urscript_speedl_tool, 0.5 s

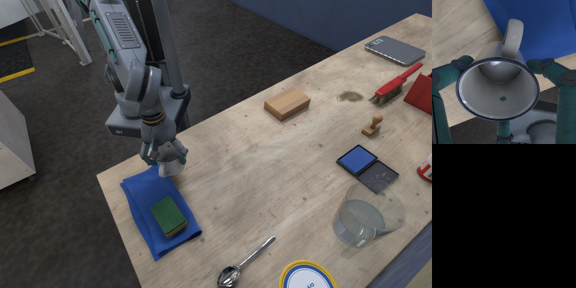R -179 557 438, 0 100 0, -90 0 44, 75, tips 0 -52 146, 36 20 146, -37 21 146. Camera 662, -5 76 65, 100 6 0

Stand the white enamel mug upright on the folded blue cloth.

speedl(in_tool([0.111, 0.068, 0.032, 0.01, 0.01, 0.23]), a=5)
rq_move(147)
set_thumb([0.000, 0.000, 0.000])
set_index([0.000, 0.000, 0.000])
set_middle([0.000, 0.000, 0.000])
